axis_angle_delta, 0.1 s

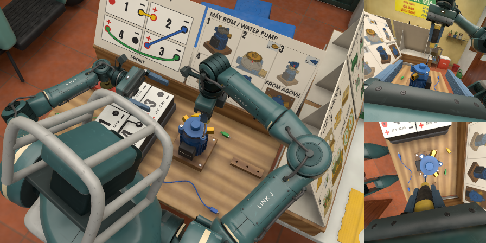R 437 -61 309, 1 1 -100, 100 6 1, 29. L 464 129 244, 0 -100 -1, -100 0 1, 110. Base. Camera -98 -231 1163, 48 22 -85, 47 -88 3

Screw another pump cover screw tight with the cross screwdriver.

right position: 0.1 0.0 -0.8; rotation: 0.16 0.28 -0.95 1.2; gripper: 0.0
left position: 0.1 0.0 -0.1; rotation: 0.01 1.00 0.02 0.1
